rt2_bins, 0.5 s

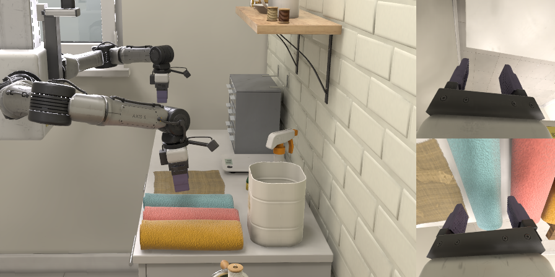R 522 -405 913, 14 0 -99, 2 -100 0, 79. L 438 375 970, 0 0 -100, 0 -100 0, 62. Base. Camera 538 -1895 1481, 4 96 -29, 100 -3 1

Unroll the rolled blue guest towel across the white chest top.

0 139 129 95 128 130 129 62 128 128 128 128 128 128 88 128 128 128
